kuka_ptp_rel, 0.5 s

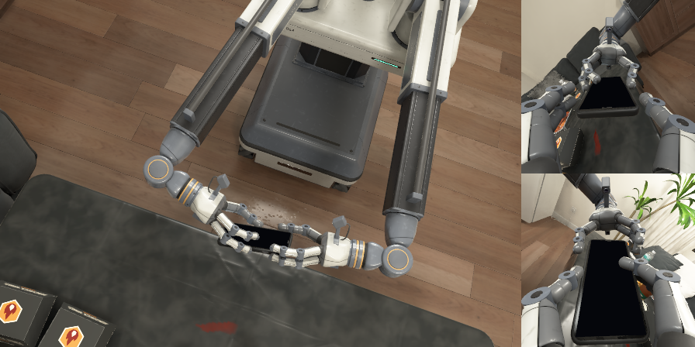R joints 12 82 263 81 -90 -50, 758 -72 724, 19 97 -16, 75 -4 66, 62, tips 0 -44 145, 12 23 145, -12 47 146. L joints 5 83 263 80 -87 -50, 753 -9 734, 11 -98 -17, -75 3 -67, 91, tips 0 54 146, 12 -54 147, -12 -54 147. Torso joints 355. Camera 1044 -77 1692, -40 -2 -91, -32 94 12

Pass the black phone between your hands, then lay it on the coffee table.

R: GRIP(47.2)
L: PTP_REL {A1 0.00, A2 -0.05, A3 0.3, A4 0.00, A5 0.01, A6 -0.05}
L: GRIP(77.6)
L: SET_thumb({thumb_x 0.0, thumb_y 5.4, thumb_z 0.1})
L: SET_index({index_x 0.0, index_y 12.9, index_z 0.0})
L: SET_middle({middle_x 0.0, middle_y 1.1, middle_z 0.0})
